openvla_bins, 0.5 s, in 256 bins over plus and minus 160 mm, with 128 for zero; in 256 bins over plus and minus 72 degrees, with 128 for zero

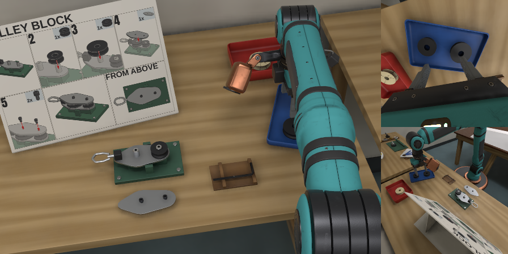R 239 -64 1358, 6 67 74, 13 73 -67, 74. Base. Camera 1877, -6 -67 -74

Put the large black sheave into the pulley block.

132 142 116 128 128 128 171 128 128 128
